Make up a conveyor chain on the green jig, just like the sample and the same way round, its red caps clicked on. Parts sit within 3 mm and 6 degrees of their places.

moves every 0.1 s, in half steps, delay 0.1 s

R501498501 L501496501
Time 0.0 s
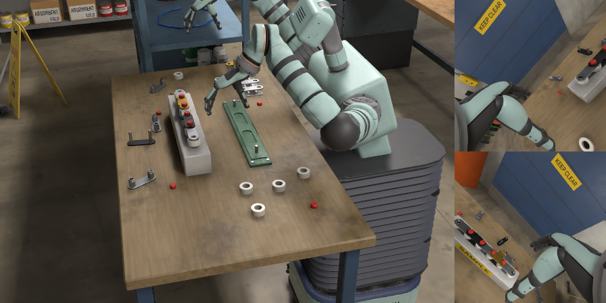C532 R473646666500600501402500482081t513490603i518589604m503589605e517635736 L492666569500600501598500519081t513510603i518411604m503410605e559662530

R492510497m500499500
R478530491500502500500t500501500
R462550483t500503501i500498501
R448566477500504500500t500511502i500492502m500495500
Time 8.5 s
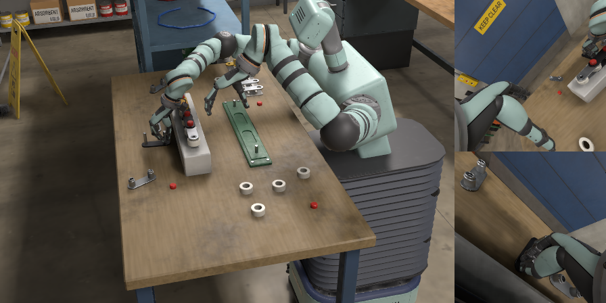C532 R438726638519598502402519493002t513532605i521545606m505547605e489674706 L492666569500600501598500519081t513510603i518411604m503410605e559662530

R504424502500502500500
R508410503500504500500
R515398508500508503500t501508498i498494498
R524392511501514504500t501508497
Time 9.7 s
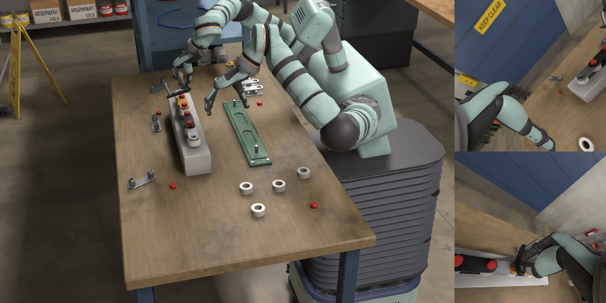C532 R459683645507600497408508539000t513534604i521545606m505548605e503643709 L492666569500600501598500519081t513510603i518411604m503410605e559662530

R557502523505538506500
R557506520507536504500
R559512519507536504500
R559516519505536506500
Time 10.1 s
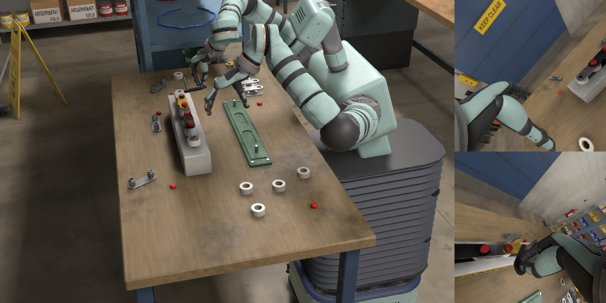C532 R471684650502600499422502563000t513534604i521545606m505548605e506639709 L492666569500600501598500519081t513510603i518411604m503410605e558662530

R557522520507536504500
R556528519508538503500
R556534519508538503500
R556540519508536503500
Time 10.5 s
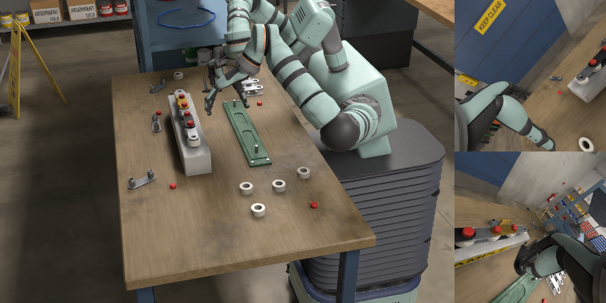C532 R483690654498600504443496582000t513534604i521545606m505548605e509636706 L492666569500600501598500519081t513510603i518411604m503410605e558662530

R553544519508534503500
R552546517508532503500e489514477
R545548515507528502500e492512477
R541548514506526500500e488516478
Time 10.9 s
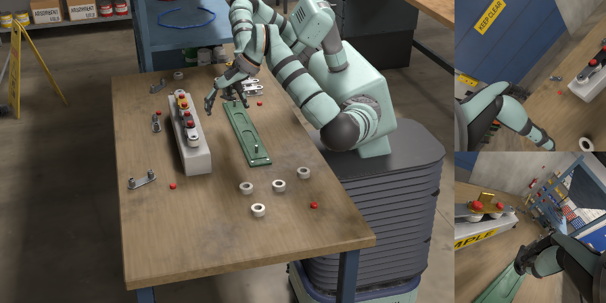C532 R494700658496599510465490593000t513534604i521545606m505548605e507638702 L492666569500600501598500519081t513510603i518411604m503410605e558662530

R532548511503520500500e479528484
R524546511503514500500e475534488
R517540509503510500500e482528487
R511530503501506499500e490516487
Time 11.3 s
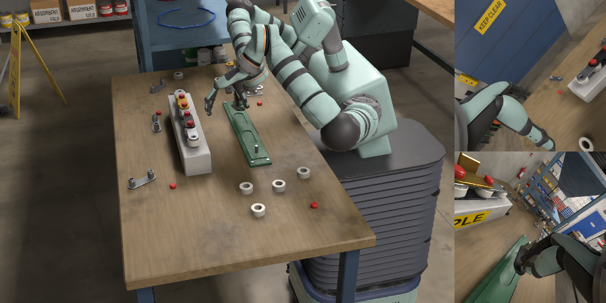C532 R500710660497599513478487597000t513534604i521545606m505548605e503643699 L492666569500600501598500519081t513510603i518411604m503410605e559662530

R507520502501504499500
R504512502
R504506502
R503500503
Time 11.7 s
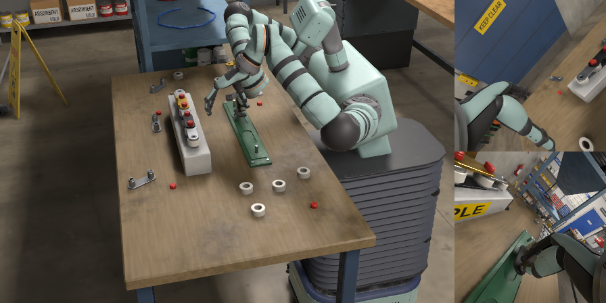C532 R501715660498599514480486597000t513534604i521545606m505548605e502646697 L492666569500600501598500519081t513510603i518411604m503410605e559662530

hold
hold
R500502503500502494500
R500508503502502490500
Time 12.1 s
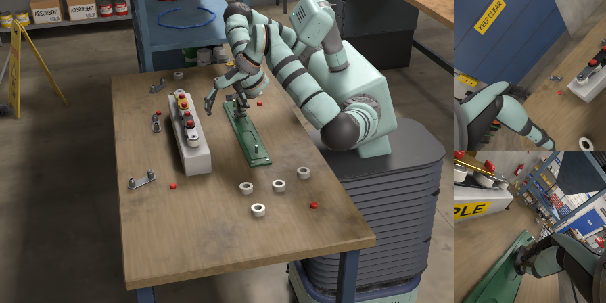C532 R501716660499599514480486597000t513534604i521545606m505548605e501647697 L492666569500600501598500519081t513510603i518411604m503410605e559662530

R500508503502502493500
R501506504
R501504504
R501502504
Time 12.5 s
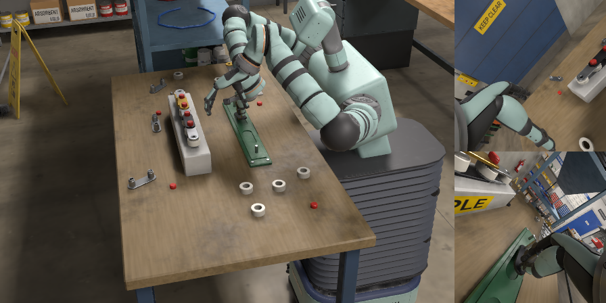C532 R501718661503599515481486597000t513534604i521545606m505548605e500649697 L492666569500600501598500519081t513510603i518411604m503410605e559662530

R503508503500500500500
R503512500
R503514500
R503514500
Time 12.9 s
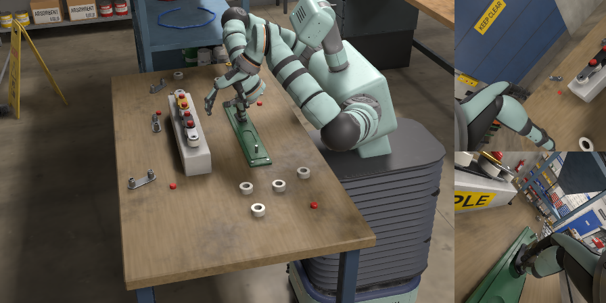C532 R501721660503599515481486597000t513534604i521545606m505547605e499650696 L492666569500600501598500519081t513510603i518411604m503410605e559662530

R503512500
R503510500
R503504500
hold
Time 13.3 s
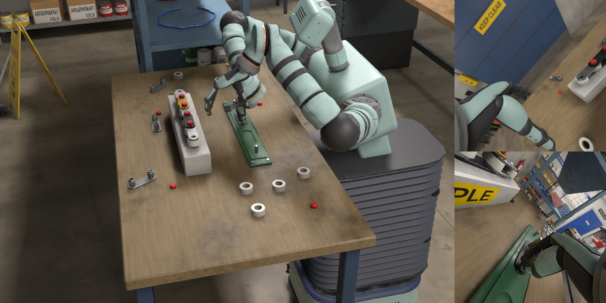C532 R501724660503599515481486597000t513533604i520545606m505547605e498653695 L492666569500600501598500519081t513510603i518411604m503410605e559662530

hold
Rt501506498i499496499m500497499
Rt500502500i500499500m500499500
R501498501t500499500i500501500m500501500
Rt500499500m500501500
R501500501t500498500i499502500m500502500
Rt500497500i500502500m500503500
Rt500494500i500507499m500506500
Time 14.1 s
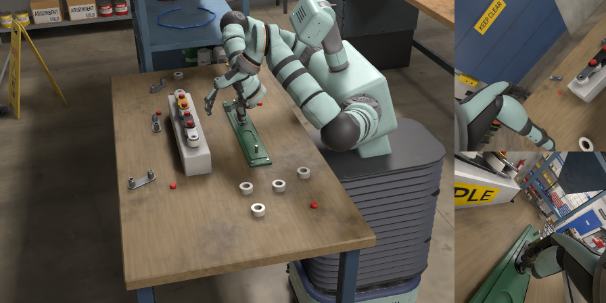C532 R501724660503599515481486597004t512532605i521547606m505549605e498653695 L492666569500600501598500519081t513510603i518411604m503410605e559662530

Rt500490500i501512499m500512500
Ri499511499m501510500
Ri499506500m501504500
Ri499501500m501499500
